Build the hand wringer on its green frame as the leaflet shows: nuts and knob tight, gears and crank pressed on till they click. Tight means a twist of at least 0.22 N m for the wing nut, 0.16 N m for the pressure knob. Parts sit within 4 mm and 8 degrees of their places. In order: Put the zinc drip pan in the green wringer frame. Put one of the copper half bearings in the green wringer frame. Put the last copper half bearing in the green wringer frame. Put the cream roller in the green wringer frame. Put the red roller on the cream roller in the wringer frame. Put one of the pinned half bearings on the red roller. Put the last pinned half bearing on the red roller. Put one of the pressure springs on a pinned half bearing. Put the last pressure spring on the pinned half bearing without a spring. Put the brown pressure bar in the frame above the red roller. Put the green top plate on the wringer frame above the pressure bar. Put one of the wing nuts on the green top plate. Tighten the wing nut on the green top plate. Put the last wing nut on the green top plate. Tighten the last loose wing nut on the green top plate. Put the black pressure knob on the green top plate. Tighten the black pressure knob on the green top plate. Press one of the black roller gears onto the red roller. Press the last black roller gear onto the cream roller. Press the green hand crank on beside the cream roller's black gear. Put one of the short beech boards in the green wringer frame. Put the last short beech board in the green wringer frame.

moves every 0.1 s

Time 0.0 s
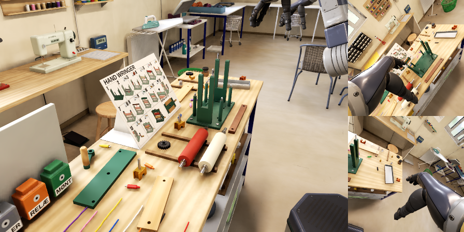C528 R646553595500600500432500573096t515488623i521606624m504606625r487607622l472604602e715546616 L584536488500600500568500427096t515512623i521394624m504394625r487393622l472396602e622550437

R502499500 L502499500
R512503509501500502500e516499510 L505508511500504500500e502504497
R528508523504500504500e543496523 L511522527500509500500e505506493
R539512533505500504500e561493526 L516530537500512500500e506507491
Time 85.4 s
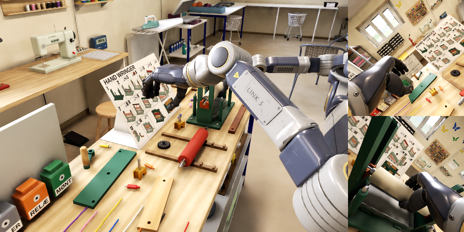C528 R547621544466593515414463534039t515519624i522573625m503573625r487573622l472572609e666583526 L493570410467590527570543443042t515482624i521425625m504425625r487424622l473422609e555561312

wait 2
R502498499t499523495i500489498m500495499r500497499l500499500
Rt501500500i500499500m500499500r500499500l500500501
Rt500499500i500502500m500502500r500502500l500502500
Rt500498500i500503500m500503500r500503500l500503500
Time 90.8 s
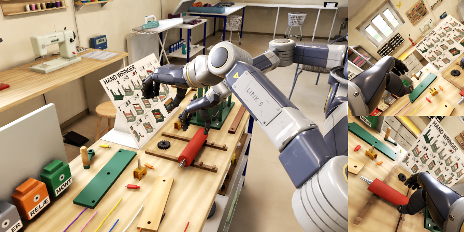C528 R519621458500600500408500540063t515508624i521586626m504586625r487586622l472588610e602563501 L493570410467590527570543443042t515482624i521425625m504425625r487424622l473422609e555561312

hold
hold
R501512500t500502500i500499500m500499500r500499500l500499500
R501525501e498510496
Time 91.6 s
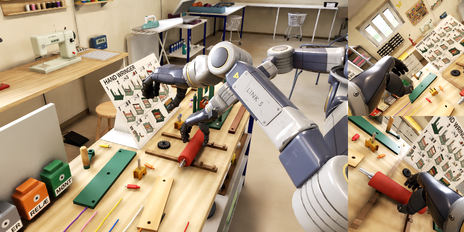C528 R519635458501600500409501541060t515509624i521585626m504585625r487585622l473587610e602569500 L493570410467590527570543443042t515482624i521425625m504425625r487424622l473422609e555561312

R502514500
R502509500
R501504500
hold
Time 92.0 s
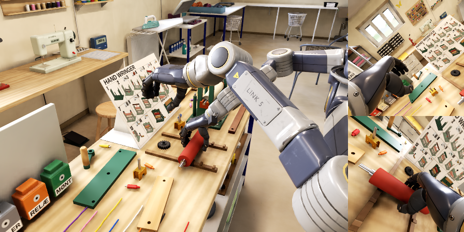C528 R519639458500600500409500541060t515509624i521585626m504585625r487585622l473587610e602572499 L493570410467590527570543443042t515482624i521425625m504425625r487424622l473422609e555561312

hold
hold
Rt500509500i500492500m500491500r500492500l500493500
Rt500512500i500489500m500488500r500488500l500489500
Rt500512500i500488500m500488500r500488500l500490499
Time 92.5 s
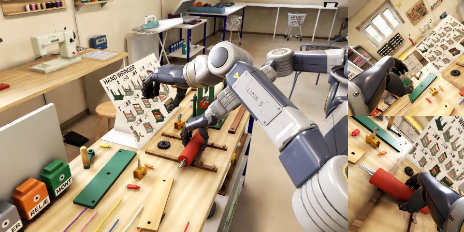C528 R519639458500600500409500541043t515518624i521576626m504576626r487577622l473578610e602572499 L493570410467590527570543443042t515482624i521425625m504425625r487424622l473422609e555561312

Rt500510500i500487500m500487500r500488500l500491499
Rt500505499i500496499m500498499r500498499l500495500
Rt502523494i500490497m500495497r500496499
Rt504539487i500483495m500492496r501494498
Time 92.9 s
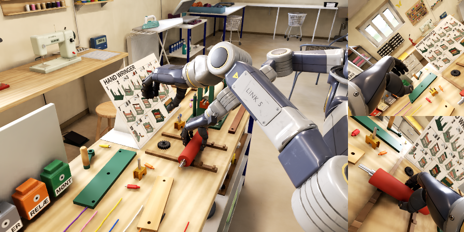C528 R519639458500600500409500540040t515519624i521574625m504574625r487575622l473573609e602572499 L493570410467590527570543443042t515482624i521425625m504425625r487424622l473422609e555561312

Rt504541485i499480494m501489496r501494499
Rt504542484i499477493m501486496
hold
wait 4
R502495500
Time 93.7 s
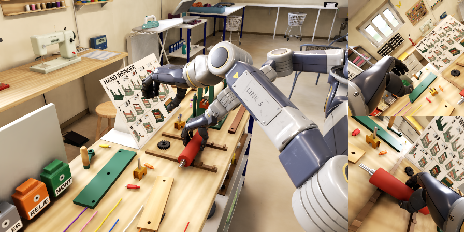C528 R519639458501600500408500540039t515520624i521574625m504574625r488575622l473574609e602572499 L493570410467590527570543443042t515482624i521425625m504425625r487424622l473422609e555561312

R502489500
R502479500e499489502
R501469500e499483503
R501463500e499482503
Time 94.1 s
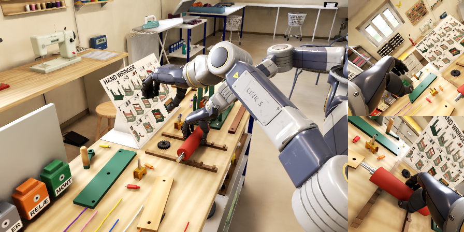C528 R519630458500600500409500541039t517520624i521574625m504574625r488574622l473572609e602568500 L493570410467590527570543443042t515482624i521425625m504425625r487424622l473422609e555561312

R501463500t501541484m500487496r500494498l500498500e499484502
R501472500e499487501
R502486501
hold
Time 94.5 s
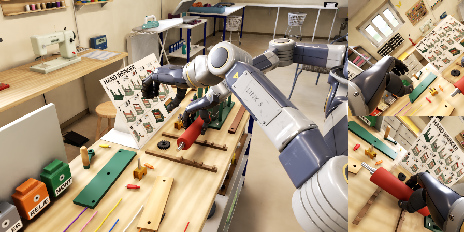C528 R519622458501600500409501541039t517520624i520574625m504573625r487573621l473572609e602562501 L493570410467590527570543443042t515482624i521425625m504425625r487424622l473422609e555561312

hold
Ri500477494r501495499l501498499
R503486503
R505465509
R506451514e508477511
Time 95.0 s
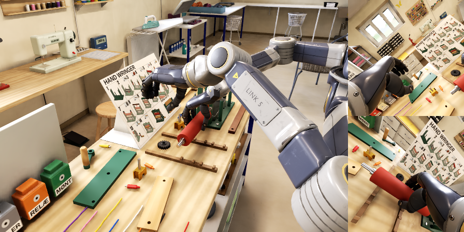C528 R520615460500600500409500541039t517520624i521574625m504573625r488573621l473572609e603560503 L493570410467590527570543443042t515482624i521425625m504425625r487424622l473422609e555561312

R507448515t500541484e510474511
R507449515500499500500e508476508
R506449515e509477507
R506448515e508477505
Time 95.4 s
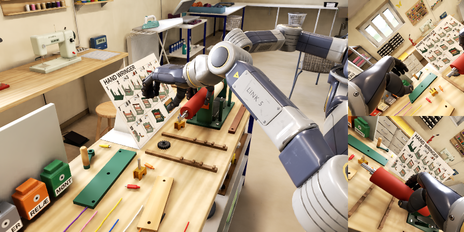C528 R522593467500600500408500540039t517520624i521574625m504573625r488573621l473572609e608549507 L493570410466590527570543443042t515482624i521425625m504425625r487424622l473422609e555561312

R507449515e508479504
R508451519e512478506
R510455525500499500500t499541484e516481509
R513463533e518488512
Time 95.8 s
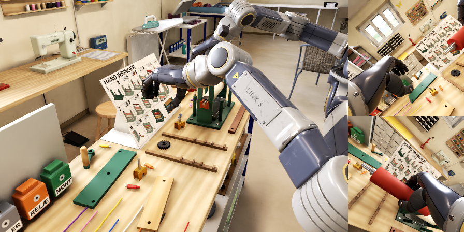C528 R525573476500600500408500539039t517520624i521574626m504573625r488573621l473572609e613539510 L493570410467590527570543443042t515482624i521425625m504425625r487424622l473422609e555561312

R515473541e524494517
R517484546499499501500e526499519
R517492548e526504519
R518496548500499500500e525507517
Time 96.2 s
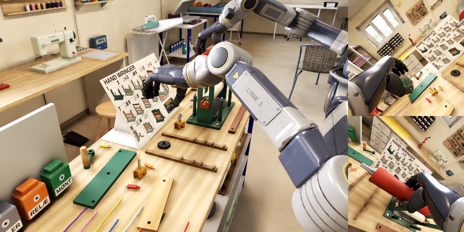C528 R531566495500600499408500538039t516520624i521574625m504573625r488573621l473572609e624539519 L493570410467590527570543443042t515482624i521425625m504425625r487424622l473422609e555561312

R518497548e525507515
R518499547e523508513
R517499547e521509511
R517502548500499500500e522511510
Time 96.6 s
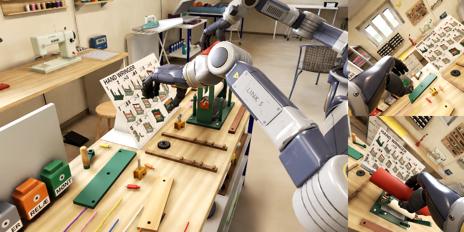C528 R538566517500600499407500538039t516520624i521574626m504573625r488573621l473572609e635542525 L493570410467590527570543443042t515482624i521425625m504425625r487424622l473422609e555561312

R517507547e521513509
R516512545500499501500e519514508
R516517542e516515506
R513521533500499500500t499541484r500495499e512516504
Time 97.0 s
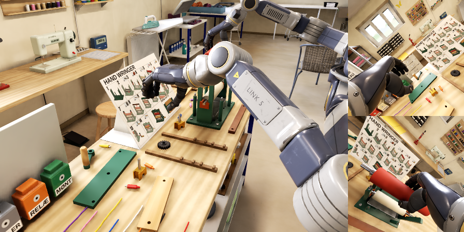C528 R545573538499600499407500536039t516520624i521574625m504573625r488573621l473572609e644549529 L493570410467590527570543443042t515482624i521425625m504425625r487424622l473422609e555561312

R508522520e507514503
R504517508
R502511501
R502504499
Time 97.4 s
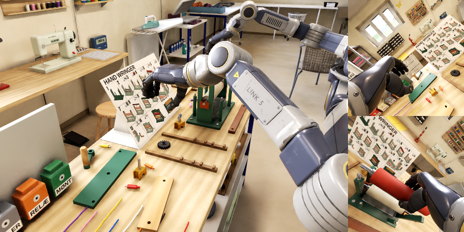C528 R547582544500600499406500535039t515520624i521574625m504573625r487574621l473572609e646554530 L493570410467590527570543443042t515482624i521425625m504425625r487424622l473422609e555561312

hold
hold
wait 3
R501497498
hold
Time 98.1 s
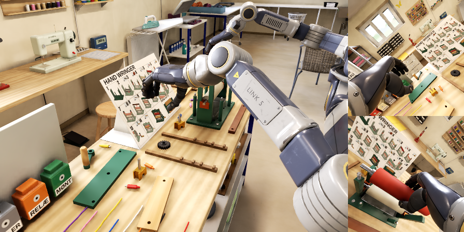C528 R547582543500600499406500535039t515520624i521574625m504573625r487574621l473572609e647554530 L493570410467590527570543443042t515482624i521425625m504425625r487424622l473422609e555561312

hold
R502497499
hold
R502497499499501501500
R502498500497501501500
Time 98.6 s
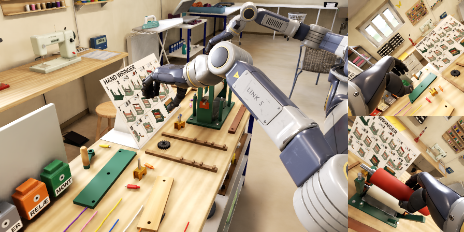C528 R547582543499600498407500536039t515520624i521574625m504573625r487574621l473572609e647554530 L493570410467590527570543443042t515482624i521425625m504425625r487424622l473422609e555561312

R502505500497501501500
R502517499
R502524499t499541484l499498500
R501526500e502513500
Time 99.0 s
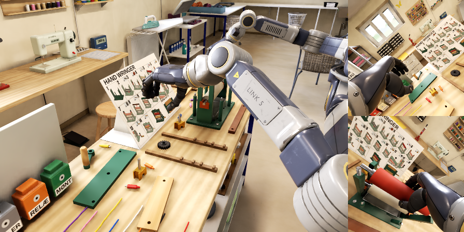C528 R547591543498600496407500537039t515520624i521574625m504573625r487574621l473572609e648560530 L493570410467590527570543443042t515482624i521425625m504425625r487424622l473422609e555561312

R501525499e502512500
R501525499e502514499
R501523499e501515498
R502522499e501511499
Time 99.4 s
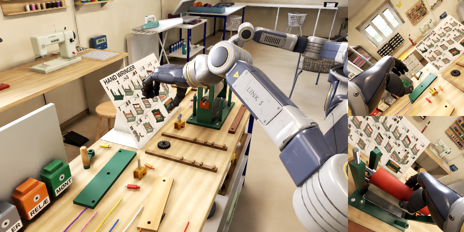C528 R547603543498600496407500537039t514520624i521573625m504573625r487574621l472573609e649566530 L493570410467590527570543443042t515482624i521425625m504425625r487424622l473422609e555561312

R502517499
R502510499
R501503499
hold
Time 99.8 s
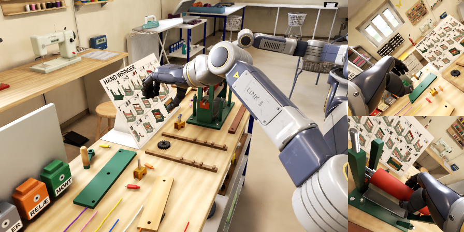C528 R547609543498600496407500537039t514520624i521573625m504573625r487574621l472573609e650569529 L493570410467590527570543443042t515482624i521425625m504425625r487424622l473422609e555561312

R501497499
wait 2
Lt500501500i500498500m500499500
Lt500507502i501491502m500495501r500505498l500501500
Lt500518501i502483501m501485501r501522487l502516497
Lt500525499i503476499m502476500r502533467l506535481
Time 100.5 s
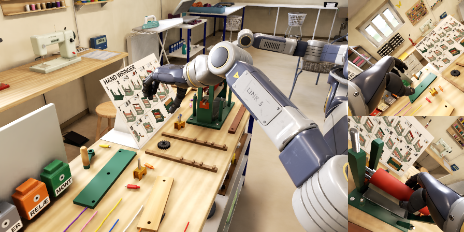C528 R547609543498600496407500537039t514520624i521573625m504573625r487574621l472573609e650569529 L493570410467590527570543443066t515494626i522412627m504415627r488440613l474433608e555561312

Lt500522497i502479497m502475499r503528454l506535463
Rt501541484m501487496r501495499l501497500 Lr501511462l502520459
Lr501502479l500505472
Ll500500487
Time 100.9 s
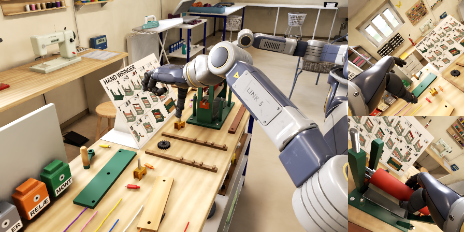C528 R547609543498600496407500537039t514520624i521573625m504574625r488574621l473573609e650569529 L493570410467590527570543443096t515511623i524395624m506394626r490460568l478462563e555561312

Li500499500r500500498
Lr500500498
Ll501499499
R501499499t500524494i500487497m500493498r500497500l500498500 L497508502499499498500t500488502i500512502m500507500r500500499
Rt500502500i500499500m500499500r500499500l500499500 L488527509496497494500t500483502i500516502m500512500
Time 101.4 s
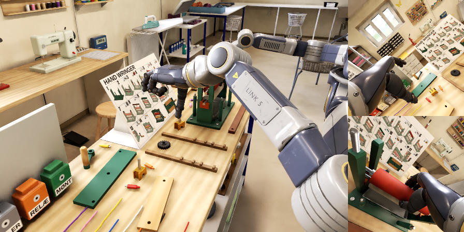C528 R547609543498600496407500537039t514519624i521574626m504574625r488574622l473573609e650569529 L492572411468591526571542443096t515509624i524397625m506396625r490460566l479461560e554562312

Rt500499500i500501500m500501500r500501500l500501500 L481542515493495491500t500485501i500514501m500511500e472500521
R501498500t500498500i500503500m500503500r500503500l500503500 L478546517493494489500t500490500i500510500m500512500e470499525
R501492500t500498500i500504500m500504500r500504500l500505500 L478545516493494489500t500491500i500509500m500512500e471502528
R502480499t500493500i500507500m500507500r500507500l500507500 L479545515493494490500t500487500i500509500m500512500e472506532
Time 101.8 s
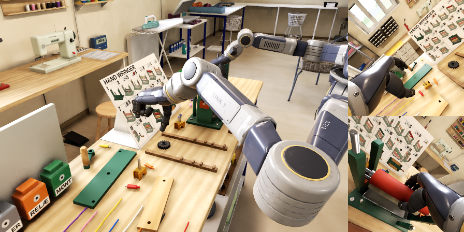C528 R547607543498600496407500537046t515516625i521577626m504577626r488577622l473576609e650568529 L483592417482597514581523446064t515492625i524414626m506412626r490460566l479461560e542562323

R504471499t500488499i500513499m500511499r500511500l500510501 L480545516493494490500t500489500i500510500m500512500e474508533
R506468499500501500500t500492500i500508500m500507500r500507500 L480545515493494490500t500491500i500511500m500512500e476507534
R514469501502502502500t500497500i500503500m500503500l500503500 L482538513494495492500t500491500i500512500m500512500e481506530
R528474502503504505500t501501500i500498500l499502500 L489524509496497495500t501498499i500503499m500502499
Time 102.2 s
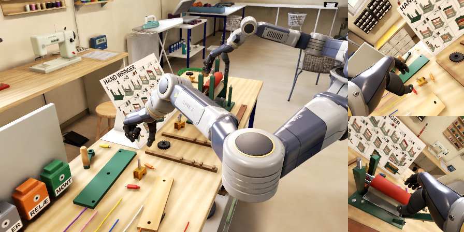C528 R549594543497600498408498538065t514506624i521587625m504586626r488586622l473585610e652562530 L474611424496600503587505452037t515479625i524428626m506427626r490460566l479461560e532565337

R542479503504506506500t501502500 L496512505498498498500t501492499i500505499m500504499r500500498l500500498
R548481503505506507500 L499506502499499499500t500497500m501504500r500500501l500500499
R548482503505506508500t500501500 L499505501t500496500i500504500m500503500r500500499
R546483503505507507500e548504492 L498505501500499499500t499500500i500501500r500500501l500500501
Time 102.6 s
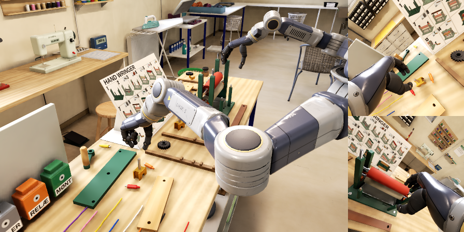C528 R568585545485599506413484546062t515508624i521585625m504586626r488586622l472588610e673564530 L473616425499600501588501453027t515474624i524433625m506432625r490460566l479461559e530567340

R545484503505507507500e547504488 L498505501t500497499i500501500m500501500
R545483503505507507500e544506485 L499504501t500501500i500499500
R546483503505507507500e542509482 L501502500499500500500t500501500i500499500
R547483503505506507500e541511478 Li500499500
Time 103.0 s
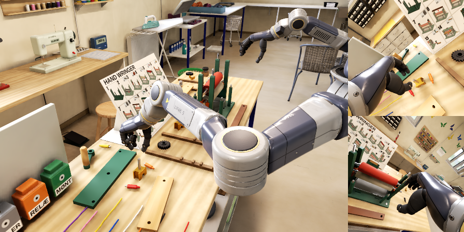C528 R588578547476596516421471553062t515508624i521585625m504586626r488586622l472587610e694567523 L472618426500600500589500454026t515473624i524432625m506432625r490460566l479461560e529568341

R547482503505506507500e538512475
R546483503505506507500e535514472 Li500501500
R536487502504505506500e526512476 L500500499
R518493500502503503500e513505488
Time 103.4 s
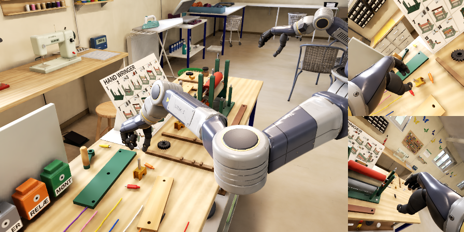C528 R607570549467591526430458557062t515508624i521585625m504586626r488586622l472587610e710573511 L472618426500600500589500454026t515474624i524433625m506433625r490460566l479461560e529567342

hold
hold
R500500500
hold
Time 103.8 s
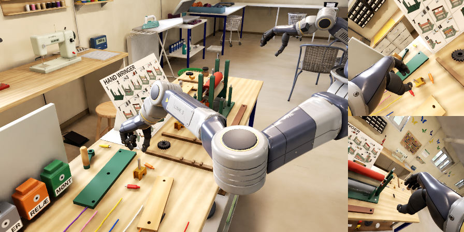C528 R607570549467591527430458558062t515508624i521585625m504586626r488586622l472587610e711573511 L472618426500600500589500454026t515474624i524433625m506433625r490460566l479461560e529567342

hold
R502500499
L501499499
hold
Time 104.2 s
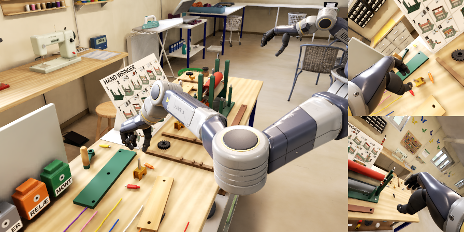C528 R608570549467591527430458558062t515508624i521585625m504586626r488586622l472587610e711573510 L472618426500600500589500454026t515474624i524433625m506433625r490460566l479461560e529567342

hold
L501512499501500500500
L501524499
L501525499e502512501
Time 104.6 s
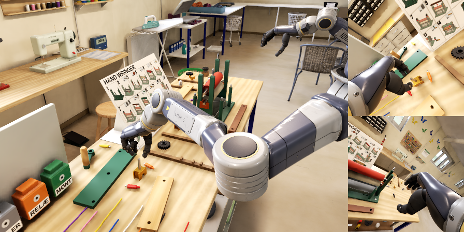C528 R608570549467591527430458558062t515508624i521585625m504586626r488586622l472587610e711573510 L472625425500600500589500454026t515474624i524433625m506433625r490460566l479461560e530571342

L501520500e501508502
L501514500
L501509500
hold
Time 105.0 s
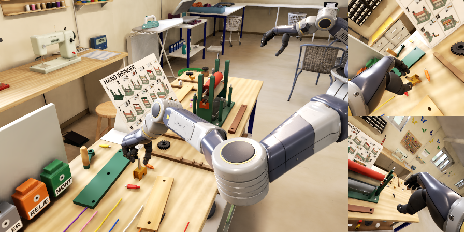C528 R608570549467591527430458558062t515508624i521585625m504586626r488586622l472587610e711573510 L472631426500600500589500454026t515474624i524433625m506433625r490460566l479461560e530574342

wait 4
L500500499
hold
hold
hold
Lt500496500i500504500m500505500
hold
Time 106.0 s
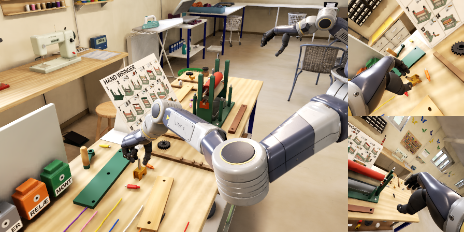C528 R608570549467591527430458558062t515508624i521585625m504586626r488586622l472587610e711573510 L472631426500600500589500454024t515473624i524434625m506434625r490460566l479461560e530574342

Lt500496500i500504500m500505500
Lt500496500i500505500m500505500
Lm500505500
Lt500497500i500505500m500505500
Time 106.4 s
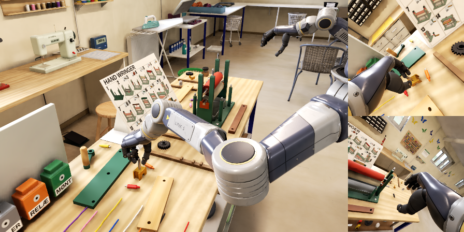C528 R608570549467591527430458558062t515508624i521585625m504586626r488586622l472587610e711573510 L472631426500600500589500454013t515468624i524440625m506441625r490460566l479461560e530574342

Lt500496500i500505500m500505500
Li500505500m500505500
Lt500496500i500505500m500505500
Lt500496500i500505500m500501500
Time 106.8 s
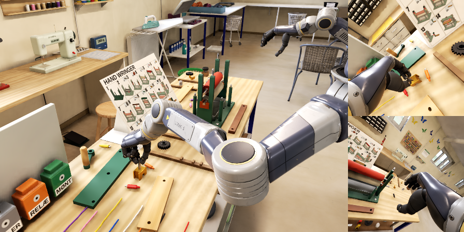C528 R608570549467591527430458558062t515508624i521585625m504586626r488586622l472587610e711573510 L472631426500600500589500454003t515464624i524446626m506446626r490460566l479461560e530574342

Lt500496500i500504500m500499500
Lt500497499i499502499m500503499r500500499
Lm500505498r500500497l500500498
Lt500496499i499503499m500507498
